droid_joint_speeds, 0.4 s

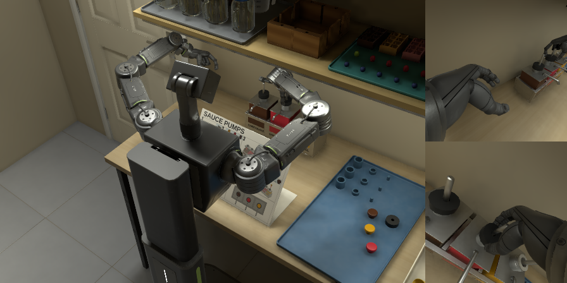R joints 100 17 -99 81 66 -70 70, 626 -5 201, 0 1 -100, 100 2 0, 39, tips 12 13 104, 19 65 105, 5 63 105, -9 36 47, -18 35 43. L joints 100 65 -99 67 140 -63 -11, 580 359 243, -16 -62 -76, -97 26 0, 49, tips 13 -8 104, 20 -70 106, 5 -70 106, -8 -34 55, -18 -33 50. Torso joints 734. Base. Camera -767 -805 1391, 56 50 -66, 62 -78 -6

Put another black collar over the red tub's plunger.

[0.00, 0.00, 0.00, 0.00, 0.00, 0.00, 0.00, 0.43, -0.007, -0.052, 0.006, 0.003, 0.029, 0.002, -0.001, 0.027, 0.003, 0.000, 0.000, 0.000, 0.000, 0.000, 0.000, 0.00, 0.00, 0.00, 0.01, 0.00, 0.00, 0.00, 0.39, 0.000, 0.000, 0.000, 0.000, 0.000, 0.000, 0.000, 0.000, 0.000, 0.000, 0.000, 0.000, 0.000, 0.000, 0.000, 0.000, 0.000, 0.000, 0.000]
